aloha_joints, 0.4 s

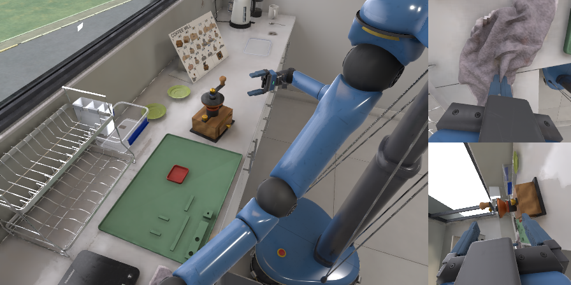R joints 26 1 83 91 -81 -6, 528 -190 1009, 58 82 0, 0 0 -100, 94. L joints 73 38 49 0 -86 -83, 241 758 896, 0 1 -100, -17 -99 0, 4. Torso joints 777. Base. Camera 91 845 1737, 37 -59 -71, -84 -54 1
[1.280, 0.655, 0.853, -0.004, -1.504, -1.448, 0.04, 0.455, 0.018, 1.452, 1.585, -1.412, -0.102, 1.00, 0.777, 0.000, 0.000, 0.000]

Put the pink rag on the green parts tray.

[1.279, 0.639, 1.039, -0.004, -1.677, -1.448, 0.00, 0.455, 0.018, 1.452, 1.585, -1.412, -0.102, 1.00, 0.777, 0.000, 0.000, 0.000]
